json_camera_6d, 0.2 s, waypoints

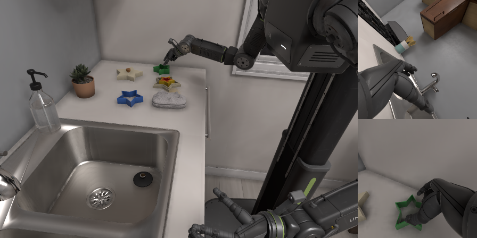R -78 -323 1307, -64 64 42, -4 -58 82, 37, tips 12 6 104, 12 73 105, 5 37 62, -8 34 56, -18 33 50. L 56 175 450, -84 -47 28, 50 -45 74, 81, tips 13 10 103, 18 -89 104, 3 -89 105, -11 -90 102, -24 -88 86. Base. Camera 1472, 5 -82 -58
{"right": {"position": [-0.078, -0.323, 1.307], "rotation": [-0.769, -0.505, -0.390, -0.036, -0.576, 0.817], "gripper": 0.037, "thumb": [0.012, 0.006, 0.104], "index": [0.012, 0.073, 0.105], "middle": [0.005, 0.037, 0.062], "ring": [-0.008, 0.034, 0.056], "little": [-0.018, 0.033, 0.050]}, "left": {"position": [0.056, 0.175, 0.450], "rotation": [0.218, -0.761, -0.611, 0.501, -0.450, 0.739], "gripper": 0.081, "thumb": [0.013, 0.010, 0.103], "index": [0.018, -0.089, 0.104], "middle": [0.003, -0.089, 0.105], "ring": [-0.011, -0.090, 0.102], "little": [-0.024, -0.088, 0.086]}, "base": [0.000, 0.000, 0.000]}

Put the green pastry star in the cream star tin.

{"right": {"position": [-0.079, -0.311, 1.315], "rotation": [-0.773, -0.504, -0.386, -0.027, -0.581, 0.813], "gripper": 0.046, "thumb": [0.012, 0.000, 0.104], "index": [0.012, 0.079, 0.105], "middle": [0.005, 0.037, 0.062], "ring": [-0.008, 0.034, 0.055], "little": [-0.018, 0.033, 0.051]}, "left": {"position": [0.055, 0.175, 0.450], "rotation": [0.218, -0.761, -0.611, 0.501, -0.449, 0.739], "gripper": 0.081, "thumb": [0.013, 0.010, 0.103], "index": [0.018, -0.089, 0.104], "middle": [0.003, -0.089, 0.105], "ring": [-0.011, -0.090, 0.102], "little": [-0.024, -0.088, 0.086]}, "base": [0.000, 0.000, 0.000]}
